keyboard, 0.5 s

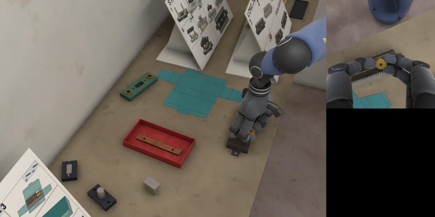R 258 942 866, 0 100 0, -76 0 -65, 15, tips 0 -22 159, 15 15 160, -15 16 160. Base. Camera 987, -1 69 72, 100 1 0

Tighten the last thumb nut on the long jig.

> z10 thumb 0 -16 6 index 0 14 5 middle 0 15 5
